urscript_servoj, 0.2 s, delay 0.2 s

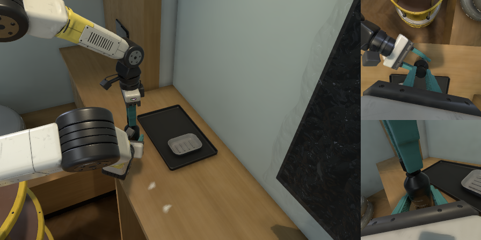R joints 19 66 25 110 -60 -35 -13, 658 86 52, 48 77 -42, 85 -53 0, 55. L joints -37 50 -45 91 30 53 156, 651 75 154, 1 0 -100, 17 99 0, 29. Camera 379 -696 849, 40 65 -65, 88 -47 7
servoj([0.3396, 1.1454, 0.4392, 1.9276, -1.0444, -0.6026, -0.2314]) # right
rq_move(127) # right
servoj([-0.6528, 0.8809, -0.7775, 1.5842, 0.5224, 0.9205, 2.7253]) # left
rq_move(189) # left

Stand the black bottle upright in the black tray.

servoj([0.3385, 1.1463, 0.4391, 1.9263, -1.0444, -0.5998, -0.2296]) # right
rq_move(149) # right
servoj([-0.6501, 0.8854, -0.7734, 1.5850, 0.5261, 0.9151, 2.7231]) # left
rq_move(212) # left
